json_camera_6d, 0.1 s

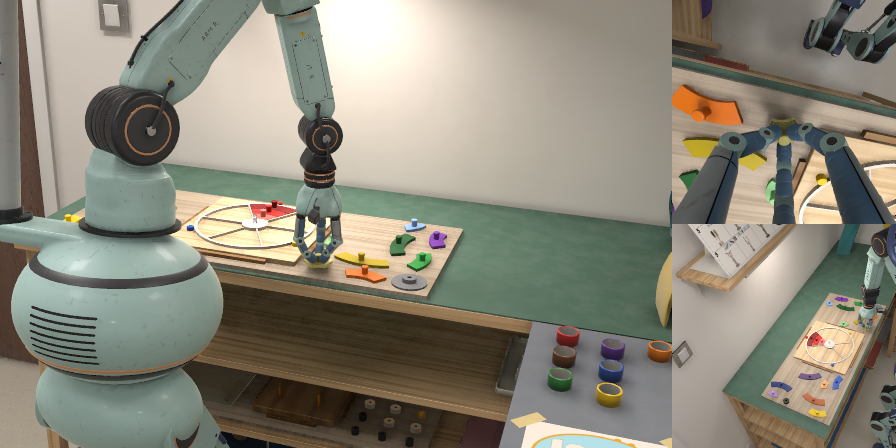R -35 61 1755, -2 93 37, -82 -23 53, 8, tips 0 -12 147, 10 6 147, -11 6 147. Base. Camera 734, 2 -93 -36
{"arm": {"position": [-0.035, 0.061, 1.755], "rotation": [-0.578, 0.289, -0.764, -0.816, -0.226, 0.532], "gripper": 0.008, "thumb": [0.000, -0.012, 0.147], "index": [0.010, 0.006, 0.147], "middle": [-0.011, 0.006, 0.147]}, "base": [0.000, 0.000, 0.000]}

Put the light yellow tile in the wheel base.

{"arm": {"position": [-0.037, 0.040, 1.751], "rotation": [-0.624, 0.270, -0.733, -0.781, -0.242, 0.575], "gripper": 0.000, "thumb": [0.000, 0.000, 0.140], "index": [-0.004, -0.002, 0.138], "middle": [0.003, -0.002, 0.138]}, "base": [0.000, 0.000, 0.000]}
